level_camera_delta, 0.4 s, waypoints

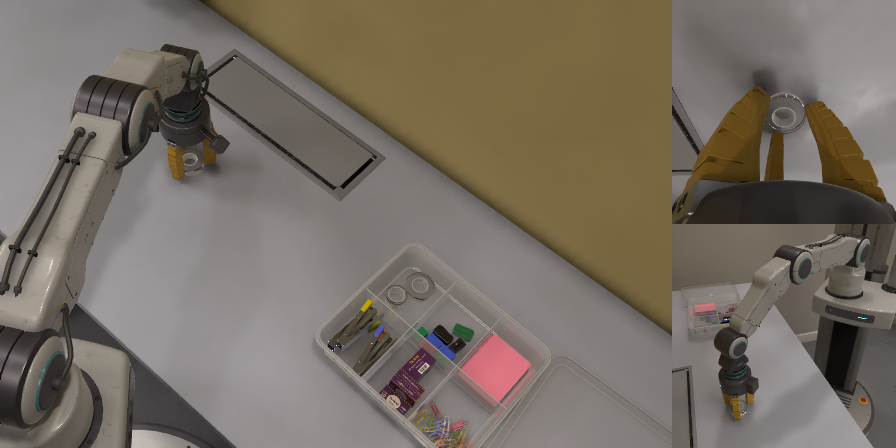R -169 1180 855, 0 100 0, -43 0 -90, 49. Camera 1193, 7 85 53, 100 -8 0

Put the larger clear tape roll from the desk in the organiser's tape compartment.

R528448484512506497494
